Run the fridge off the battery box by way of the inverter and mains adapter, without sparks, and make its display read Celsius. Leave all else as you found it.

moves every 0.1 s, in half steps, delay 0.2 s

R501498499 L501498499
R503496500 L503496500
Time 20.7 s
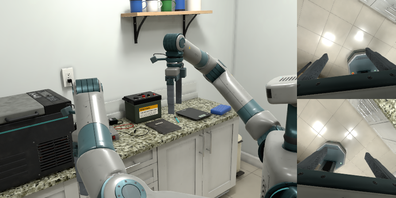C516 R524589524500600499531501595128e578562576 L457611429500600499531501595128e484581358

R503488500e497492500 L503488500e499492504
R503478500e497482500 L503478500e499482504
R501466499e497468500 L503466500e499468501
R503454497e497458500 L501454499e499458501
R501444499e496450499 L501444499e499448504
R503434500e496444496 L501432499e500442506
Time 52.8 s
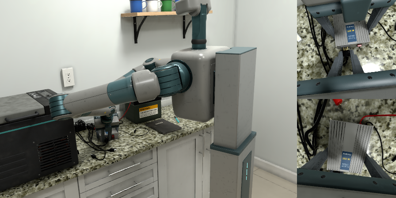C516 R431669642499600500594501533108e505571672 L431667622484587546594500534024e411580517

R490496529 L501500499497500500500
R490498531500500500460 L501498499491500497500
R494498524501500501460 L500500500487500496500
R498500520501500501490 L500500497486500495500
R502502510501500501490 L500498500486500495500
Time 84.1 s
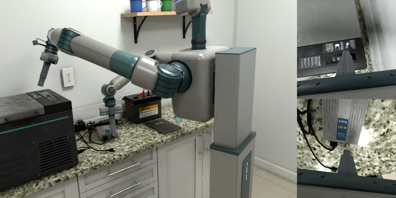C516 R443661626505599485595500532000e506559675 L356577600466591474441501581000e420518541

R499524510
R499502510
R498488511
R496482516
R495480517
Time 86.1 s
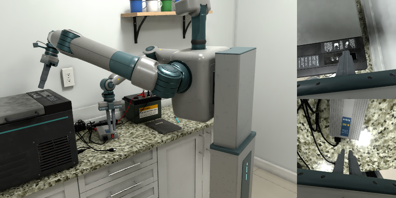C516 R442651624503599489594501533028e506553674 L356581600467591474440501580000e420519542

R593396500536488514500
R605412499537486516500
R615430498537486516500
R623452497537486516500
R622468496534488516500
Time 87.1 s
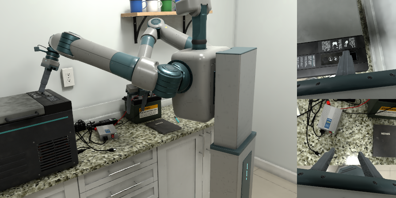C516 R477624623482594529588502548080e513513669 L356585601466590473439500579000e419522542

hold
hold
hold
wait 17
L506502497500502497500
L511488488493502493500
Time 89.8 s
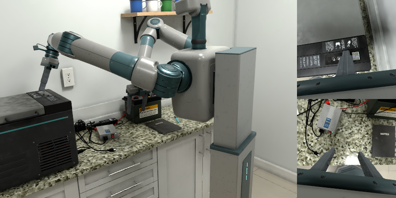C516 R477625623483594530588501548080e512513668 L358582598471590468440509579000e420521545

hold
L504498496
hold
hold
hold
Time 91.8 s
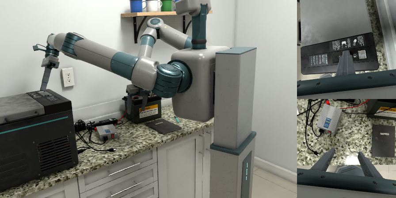C516 R477625623483594530588501548080e512513668 L361583595477588459441521578000e422523550

hold
hold
L503508497509500505500
L504510496519500512500
L504512496526500519500
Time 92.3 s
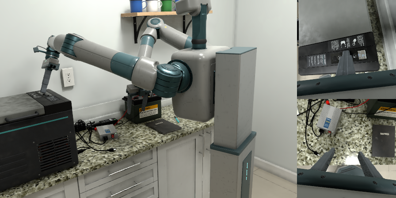C516 R477625623483594530588501548080e512513668 L360585595477588459441521578000e421524549

R501498499 L504512496526500519500
L503512497520500513500
L503506497
L501474499
L503444500
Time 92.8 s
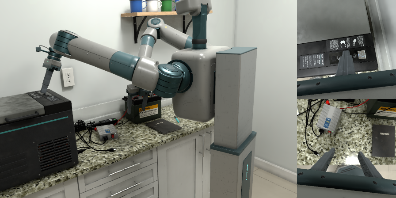C516 R478625623483594530588501548080e512513668 L361585595466590472440502580000e417520535

L503438500
hold
hold
L503492500
hold
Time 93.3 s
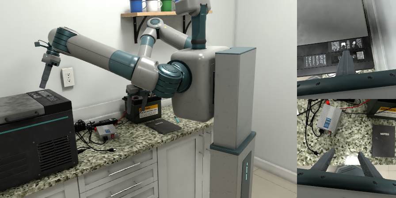C516 R477625623483594530588501548080e512513668 L360578595466590474440500580000e418516534

hold
hold
hold
hold
L516472482500500500540
L529446464500500500540
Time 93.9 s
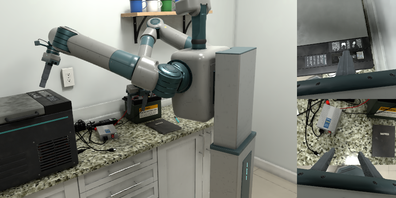C516 R477625623483594530588501548080e512513668 L360577595466590474440501580000e419516534

L541422448500500500540
L546414439500500500540e512450440
L548414440e516450441
L546420445
L534444461
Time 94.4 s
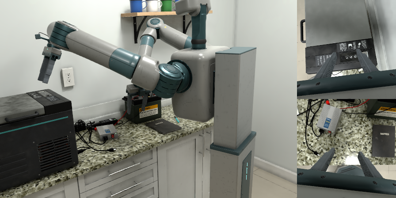C516 R477625623483594530588501548080e512513668 L365567588466590474440500580080e419510525

hold
L510488493
hold
hold
hold
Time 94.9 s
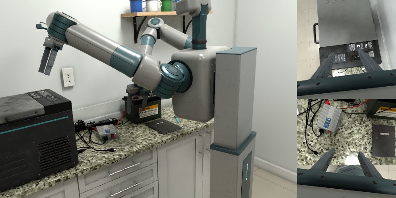C516 R477625623483594530588501548080e512513668 L371557580466590474440500580080e422504517

hold
hold
hold
L504496501
hold
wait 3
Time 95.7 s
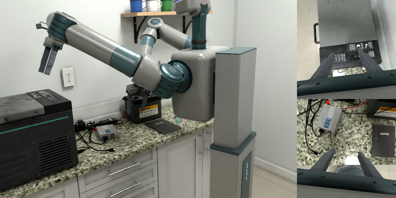C516 R477625623483594530588501548080e512513668 L371557581466590474440501580080e422503517

L503498500
hold
hold
hold
hold
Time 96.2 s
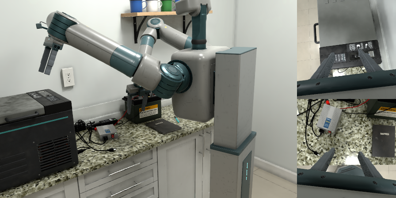C516 R477625623483594530588501548080e512513668 L371557581466590474440501580080e422503517

hold
hold
hold
hold
hold
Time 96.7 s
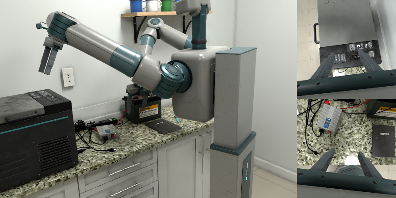C516 R477625623483594530588501548080e512513668 L371557581466590474440501580080e422503517

done
